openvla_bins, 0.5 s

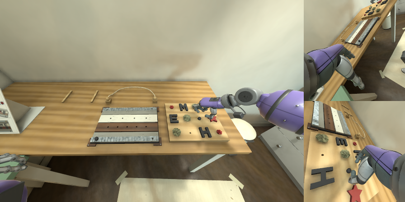R 275 76 561, 0 68 73, -78 -46 43, 17, tips 17 25 106, 17 69 107, 6 43 75, -10 40 66. L -458 248 305, 0 69 73, -50 63 -59, 93, tips 15 8 124, 21 -98 127, 4 -102 125, -12 -103 122. Base. Head 0 47. Camera 500, 0 -69 -73

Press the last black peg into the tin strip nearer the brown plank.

129 147 149 128 129 129 45 128 128 128 128 128 128 128 128 128 128 128 128 128 128 128 128 128 128 248 128 128 128 128 128 128 128 128 128 128 128 128 128 128 128 128 128
